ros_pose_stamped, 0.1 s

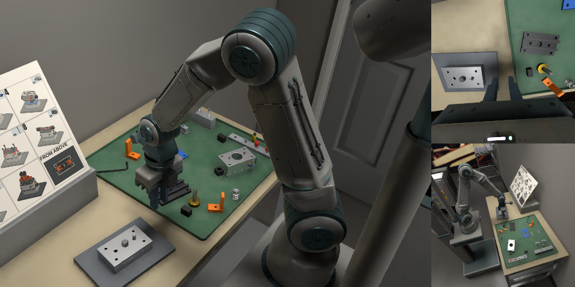R 421 50 104, 0 0 -100, -9 -100 0, 22. Base. Camera -101 662 922, 41 -67 -62, -81 -58 8
pose: {position: {x: 0.4211, y: 0.0503, z: 0.1037}, orientation: {x: -0.999, y: 0.047, z: -0.001, w: 0.001}}
gripper: {position: 0.0225}
base: {forward: 0.0000, left: 0.0000, turn_left: 0.000}

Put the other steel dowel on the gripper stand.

pose: {position: {x: 0.4234, y: -0.0134, z: 0.1057}, orientation: {x: -1.000, y: 0.021, z: 0.001, w: -0.001}}
base: {forward: -0.0001, left: 0.0000, turn_left: 0.000}
